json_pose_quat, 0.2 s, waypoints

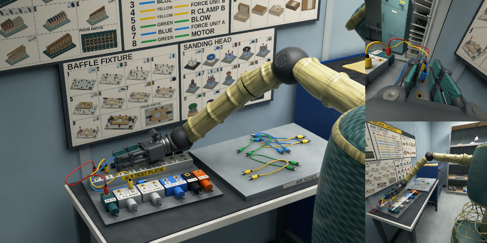R 961 106 87, 25 96 -12, 97 -25 0, 25. Base. Camera -415 921 931, 72 -57 -41, -63 -78 -2
{"arm": {"position": [0.961, 0.106, 0.087], "rotation": [0.408, -0.590, -0.458, -0.525], "gripper": 0.025}, "base": [0.000, 0.000, 0.000]}

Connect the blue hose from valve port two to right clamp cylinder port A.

{"arm": {"rotation": [0.408, -0.591, -0.458, -0.524]}}
